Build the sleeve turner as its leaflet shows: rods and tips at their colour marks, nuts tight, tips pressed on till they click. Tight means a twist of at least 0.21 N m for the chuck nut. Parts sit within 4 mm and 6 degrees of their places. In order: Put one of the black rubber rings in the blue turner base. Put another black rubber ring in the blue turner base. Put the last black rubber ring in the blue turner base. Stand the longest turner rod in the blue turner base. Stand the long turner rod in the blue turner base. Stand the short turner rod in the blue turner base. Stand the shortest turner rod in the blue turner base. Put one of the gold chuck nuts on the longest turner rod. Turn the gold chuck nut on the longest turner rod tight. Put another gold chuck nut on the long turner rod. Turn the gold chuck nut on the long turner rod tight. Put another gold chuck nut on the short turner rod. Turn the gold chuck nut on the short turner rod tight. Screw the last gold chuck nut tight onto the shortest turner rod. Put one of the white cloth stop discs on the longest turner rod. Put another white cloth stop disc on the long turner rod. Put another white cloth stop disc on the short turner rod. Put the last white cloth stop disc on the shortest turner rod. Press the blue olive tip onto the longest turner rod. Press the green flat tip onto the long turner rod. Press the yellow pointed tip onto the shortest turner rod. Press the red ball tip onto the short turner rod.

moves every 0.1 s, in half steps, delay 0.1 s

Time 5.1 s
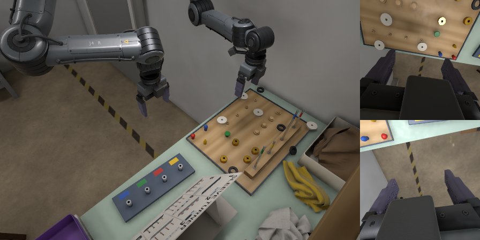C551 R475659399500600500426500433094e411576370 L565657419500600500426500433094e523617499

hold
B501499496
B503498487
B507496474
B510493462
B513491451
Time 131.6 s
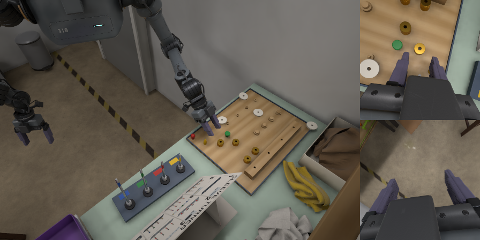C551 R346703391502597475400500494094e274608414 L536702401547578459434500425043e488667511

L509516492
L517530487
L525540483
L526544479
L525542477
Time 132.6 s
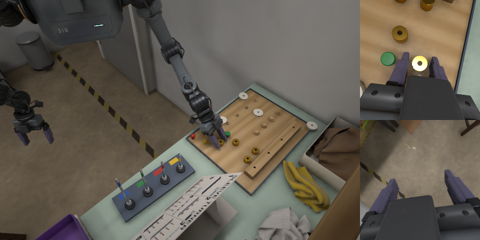C551 R346703391502597475400500494094e274608414 L544715394547578459434500425043e489669502

L500500500500500500460
L500500500500500500460
L500500500500500500460
hold
hold
L500500500500500500467
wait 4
L500490500
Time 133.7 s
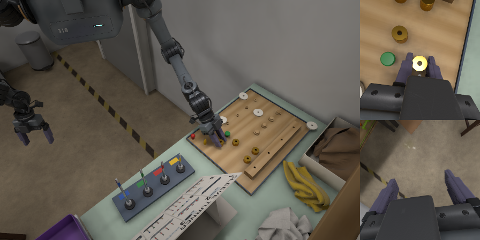C551 R346703391502597475400500494094e274608414 L544715394547578459434500425029e489669502

L498476499
L493456496
L486442491
L470438477500502500500
L451440463500504500500
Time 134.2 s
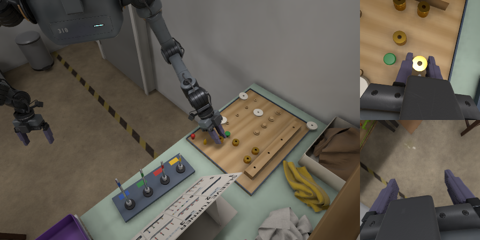C551 R345703391502597475400500494094e274608414 L543708393547578459434500425029e489668502

L436442451500504500500
L430444445500504500500
L428446445500506500500
L426446444500506500500
L424446443500506500500
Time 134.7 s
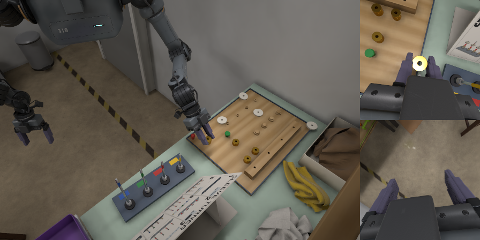C551 R345703391502597475400500494094e274608414 L527692382546578457431500427029e500665493

L425446441500506500500
L425448439
L425450441499506502500
L425450441
L420454442502506501500
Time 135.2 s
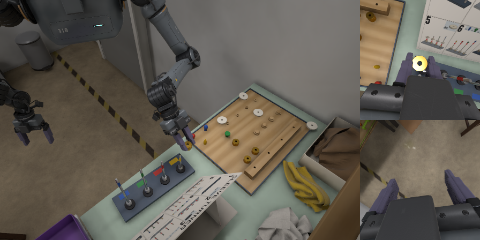C551 R346703391502597475400500494094e274608414 L504676365544578454427500431029e508659472

L419454439500506500500
L419456439499506502500
L419460439500506500500
L418462437500506500500
L418464435500506500500
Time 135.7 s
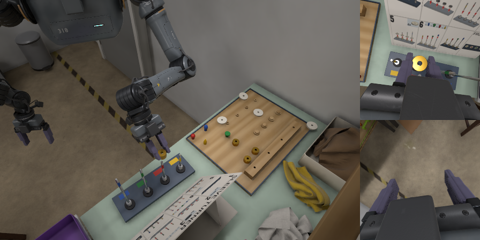C551 R346703391502597475400500494094e274608414 L482664349541578453424501435029e501653448

L418466437499506502500
L419468439499506502500
L422470443500504500500
L434480451498504499500
L449490462498504499500
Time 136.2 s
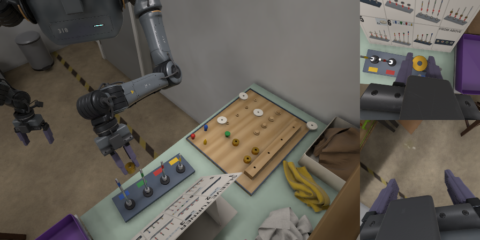C551 R345703391502597475400500494094e274608414 L459655332539578451421501438029e485645428

L470504477
L487512489
L497508497
L498502499
hold
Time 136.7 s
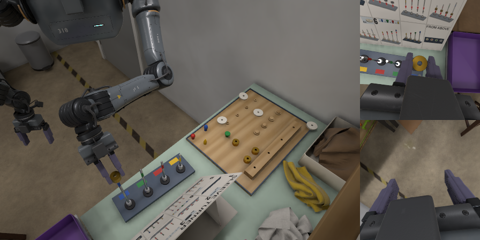C551 R346703391502597475400500494094e274608414 L451655326538578450420501440029e479642424

hold
L497506501
L495512503
L495522503
L497528501
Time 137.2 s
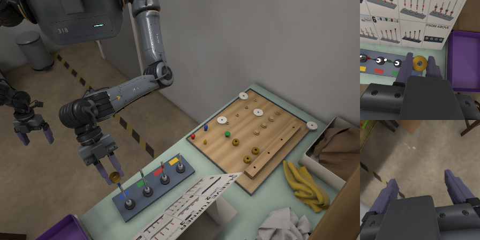C551 R345703391502597475400500494094e274608414 L451657326538578450420500440029e478642424

L500526500
L500518500
L500510500
hold
hold
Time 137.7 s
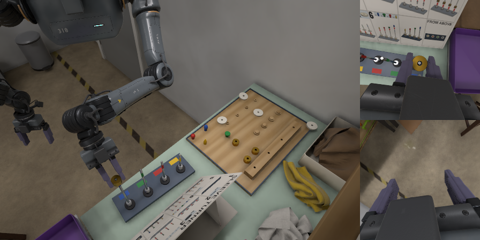C551 R345703391502597475400500494094e274608414 L450662326538578450420500440029e478644426

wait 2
L500508500
L500520500
L499538502
L499554502
L499572502
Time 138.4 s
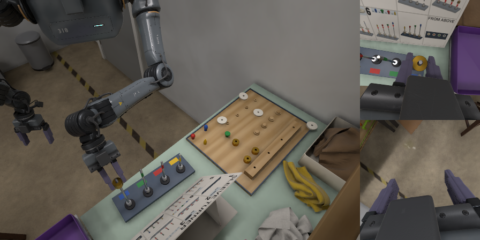C551 R346703391502597475400500494094e274608414 L450668326538578450420501440029e478645427

L501584503
L503588505
L502586507
L499582504500502500500
L498576499
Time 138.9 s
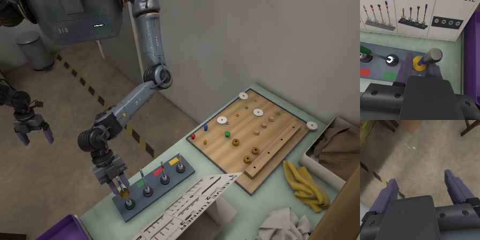C551 R346703391502597475400500494094e274608414 L451692327538578450420501440029e477650431

L498562499
L497544501
L497530501
L497520501
L497510501
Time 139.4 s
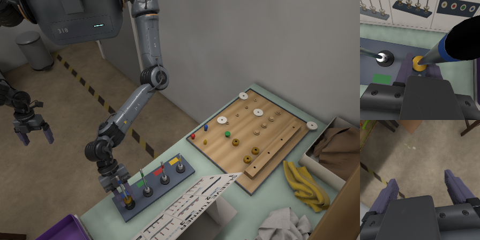C551 R346703391502597475400500494094e274608414 L451705327538577450420501440029e473652433

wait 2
L497502503
L497500501502500501515
L497498501502500501503
L497500503
L494508506
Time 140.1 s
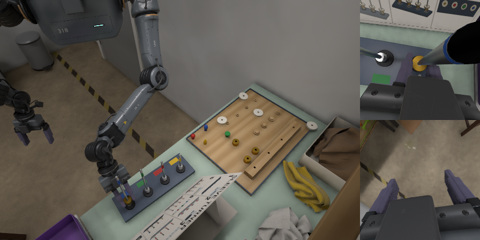C551 R346703391502597475400500494094e274608414 L451705327538578450420501440029e473652433

L492518510
L492524512
L490522511
L489514503
L492504491
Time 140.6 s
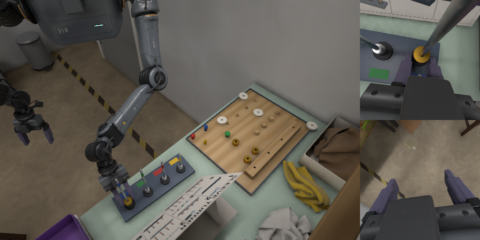C551 R346703391502597475400500494094e274608414 L448711329538578450420501440032e471653434

L509500473
L523500461e496484482
L527498477
L520496502
L499500529
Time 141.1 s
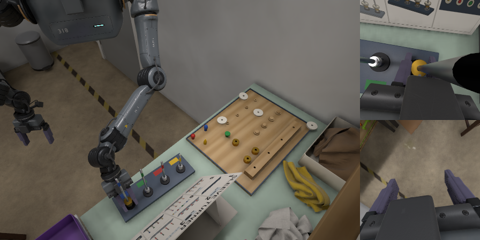C551 R346703391502597475400500494094e274608414 L452711324538578450420500440033e470651431

L480504540
L477504526
L483504501
L503500472
L522496459
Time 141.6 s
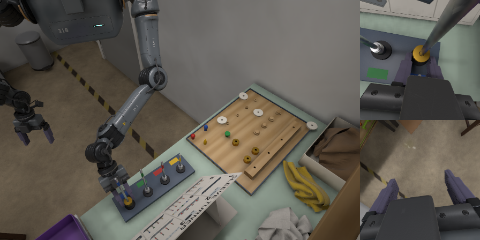C551 R346703392502597475400500494094e274608414 L448711329538578450420501440034e471653434

L528496473
L519496500
L499500529
L478502541
L474502527
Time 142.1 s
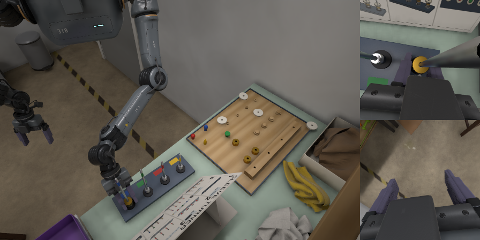C551 R345703391502597475400500494094e274608414 L451710327537578449420500441034e472653433

L481502500
L503500472
L521498461
L525496477
L520496502
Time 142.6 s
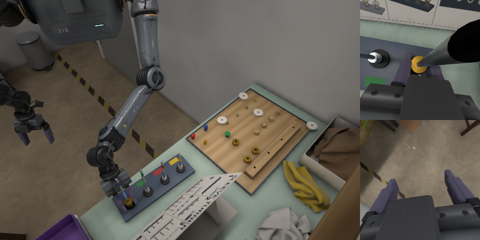C551 R346703391502597475400500494094e274608414 L451711325538578450420501440033e469651431

L501500528
L480502540500500500500
L477504526
L481504500
L501502473
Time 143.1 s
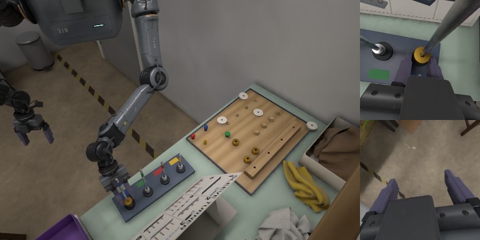C551 R345703391502597475400500494094e274608414 L449711329537578449420500441033e472654434

L520498460
L525496475
L519496500
L499502529
L478504541
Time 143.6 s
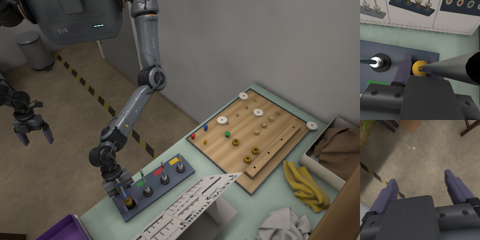C551 R345703391502597475400500494094e274608414 L452710325537578449420500440034e471652432

L476506528
L481504500
L499500472e484482478
L518496459
L523494474
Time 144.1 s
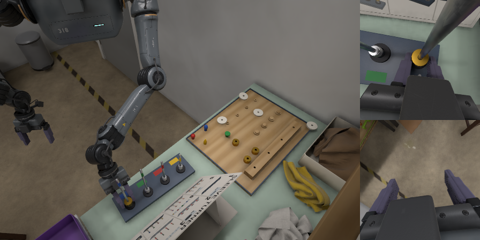C551 R346703392502597475400500494094e274608414 L450712327538578450420501440034e470652432

L516496501
L499498527
L482500541
L487500534
hold
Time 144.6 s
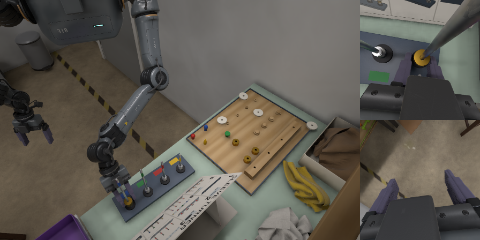C551 R345703391502597475400500494094e274608414 L449710329537578449419500441033e473653434

hold
hold
hold
hold
L497502495
L490502484
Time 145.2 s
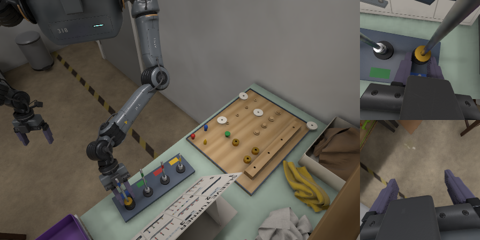C551 R345703391502597475400500494094e274608414 L449710330537578449419500441033e474654435

L502500469
L520498460
L521496473
L515496499
L498498525
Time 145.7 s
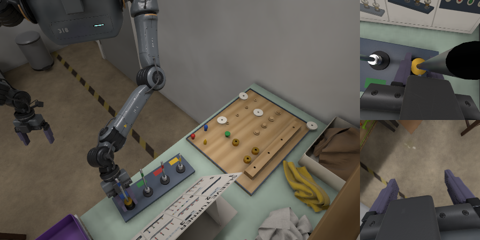C551 R346703391502597475400500494094e274608414 L452711324538578450420501440033e470651431

L480500540
L475500523
L480502498
L501500471
L521500461
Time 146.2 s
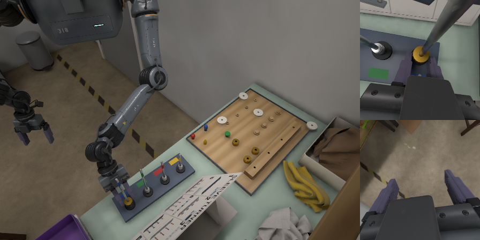C551 R346703392502597475400500494094e274608414 L448710329538578450420501440034e471653433

L525500475
L518498502
L498500527
L477504537
L475504523
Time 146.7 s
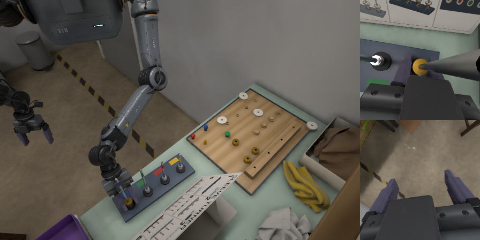C551 R345703391502597475400500494094e274608414 L451710326537578449420500441033e472653433

L480504498
L501500471
L521498461
L523498476
L516498501
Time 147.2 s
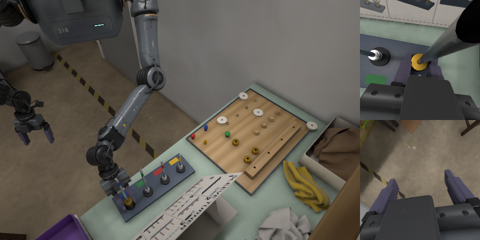C551 R346703392502597475400500494094e274608414 L451711325538578450420501440033e469651431

L499500527
L479500537
L475502523
L480502498
L499500470
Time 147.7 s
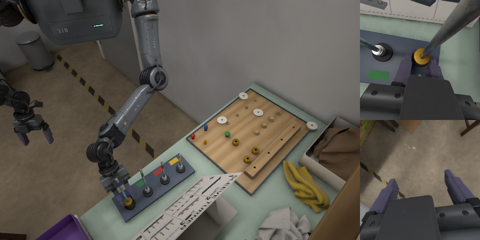C551 R345703391502597475400500494094e274608414 L449711329538578450420500440032e472653434

L522498459
L526496473
L522496499
L501498523e528512518
L478500541e520512517
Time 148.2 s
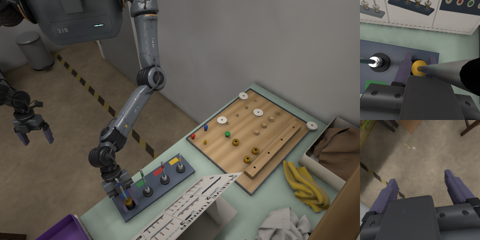C551 R345703391502597475400500494094e274608414 L453711324538578450420500440033e471652432

L471504530
L476506503
L498500474
L520496458
L518494466499496502500
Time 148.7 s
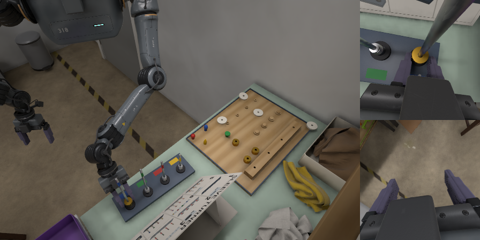C551 R346703392502597475400500494094e274608414 L449712328538578450420501440034e470652432

L506494483499488502500
L499492497498480499504
L494490504498474499503
L493488508498470499500
L492490510500470500503
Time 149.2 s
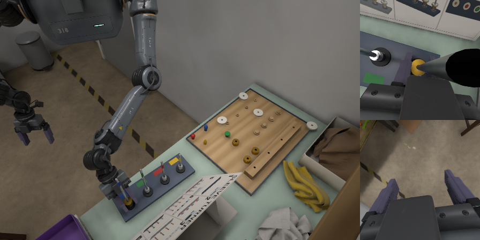C551 R346703391502597475400500494094e274608414 L452711325544578455428501431033e465648428

L499494510500476500500
L502496507500482500500
L503500505
hold
hold
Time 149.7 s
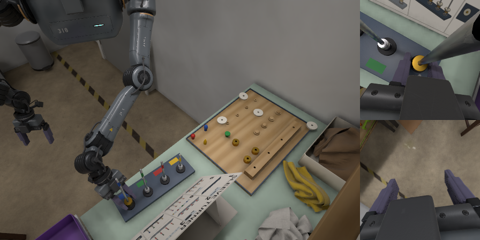C551 R345703391502597475400500494094e274608414 L451709327553578466445500417037e458645425

L500500500500500500463
hold
hold
hold
hold
hold
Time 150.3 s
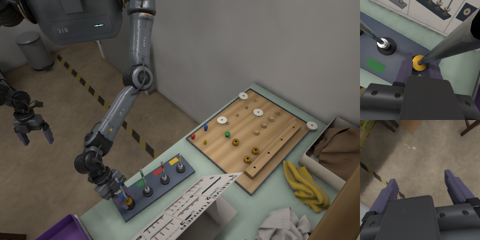C551 R345703391502597475400500494094e274608414 L451709327552578465445500417029e458645425

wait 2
L500500500500508500500
L500500500500516500500
L500500500500522500500
L500500500500522500500
L500500500500518500500
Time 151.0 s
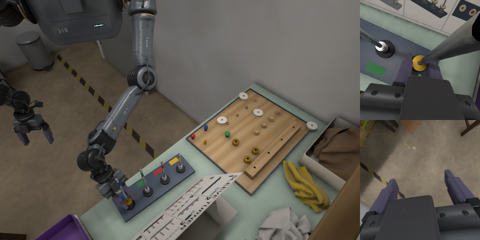C551 R345703391502597475400500494094e274608414 L451709327549578460437500423030e462647427

L500500500500512500500
L499500502500510500500
L499500502500510500500
L502500501500498500500
L502500501
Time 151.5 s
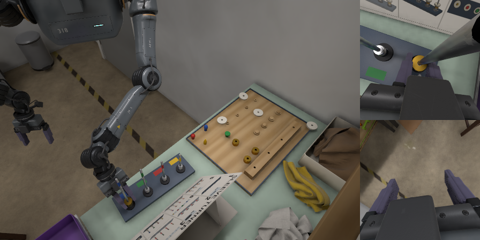C551 R345703391502597475400500494094e274608414 L451709326545578456431500428030e466649429

hold
hold
hold
L502500501500504500500
L502500501500508500500
L502500501500508500500
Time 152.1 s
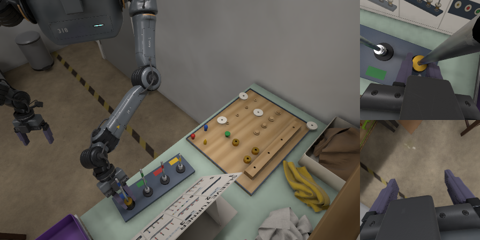C551 R345703391502597475400500494094e274608414 L451709326546578457431500427030e465649429

hold
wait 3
L502500501500502500515
L502500501500502500513
hold
hold
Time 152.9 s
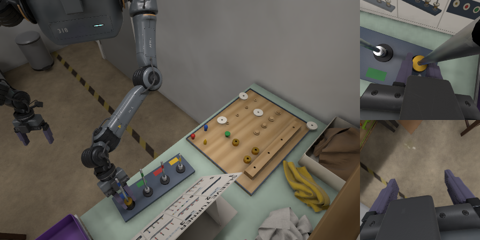C551 R345703391502597475400500494094e274608414 L451709326544578456429500429035e466650430

hold
hold
L497496503
L491490510
L482478517
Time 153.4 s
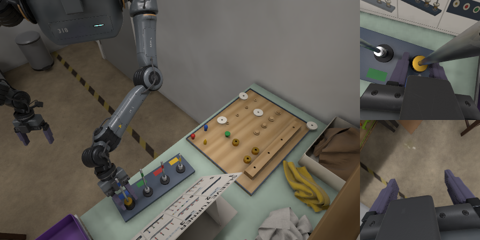C551 R345703391502597475400500494094e274608414 L451709327544578455429500430042e467650430

L472464529
L477462537
L496470545
L523482552
L549494556
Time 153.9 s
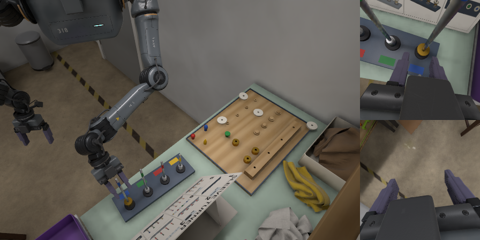C551 R345703391502597475400500494094e274608414 L446700335544578455429499430042e474652433

L570500563501500498500
L579502568
L584504570
L586504571
L586502571500500500500
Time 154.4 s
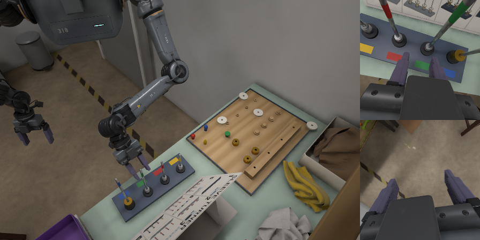C551 R346703391502597475400500494094e274608414 L462699351544578455428500430042e496655447

L584502570
L582502569
L586502566
L589502561
L591502555500502500500
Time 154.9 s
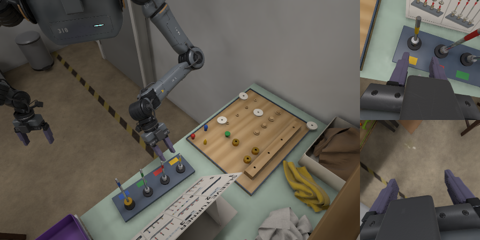C551 R346703391502597475400500494094e274608414 L488700372544578455428500430042e513655471

L596502547
L603502540
L609500532e441530575
L612500524e436530548
L613500514e434530516
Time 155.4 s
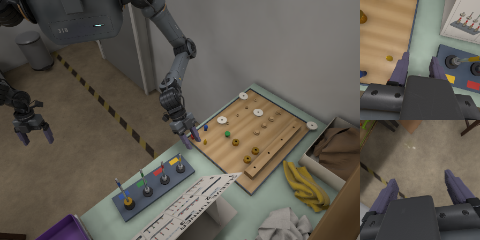C551 R345703391502597475400500494094e274608414 L516700384543578455427500431042e504662498

L611502507501500498500e445526488
L610502498
L611500490
L600500485
L583500483
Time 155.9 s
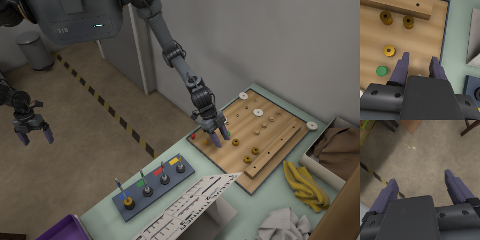C551 R345703391502597475400500494094e274608414 L546701385543578455427500431042e491669494

L562500485
L541500490
L522500497
hold
hold
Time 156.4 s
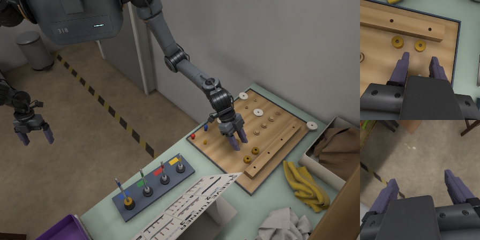C551 R346703391502597475400500494094e274608414 L562701381543578455427500431042e494668485

hold
L501500498
L503504497
L507510492
L514520484500502500500
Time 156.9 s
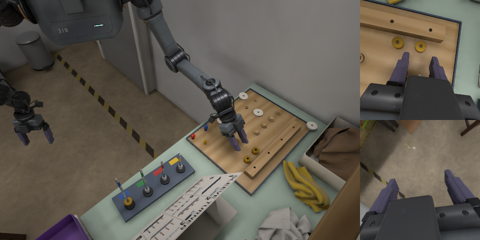C551 R345703391502597475400500494094e274608414 L562702381543578455427501431042e495667485

L525532470
L528542465498502499500
L529546470
L522542478
L514528484
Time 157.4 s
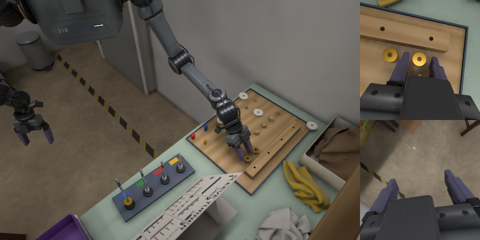C551 R346703391502597475400500494094e274608414 L569712373543578454426500432042e499665478

L508516490
hold
hold
L499500502500500500460
L500500500500500500460
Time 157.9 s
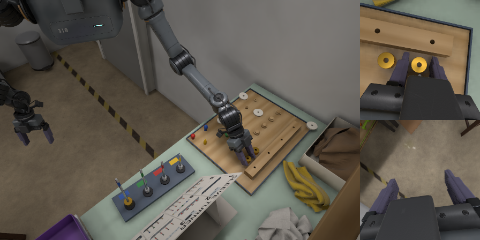C551 R345703391502597475400500494094e274608414 L570715371543577454426500432042e501664474

L500500500500500500460
hold
L500500500500500500466
hold
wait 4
L500490500
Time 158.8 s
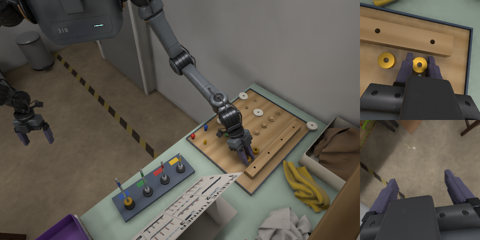C551 R345703391502597475400500494094e274608414 L570715371543577454426500432029e501664474

L498476499
L492456497
L483442494
L458444486500502500500
L434450478
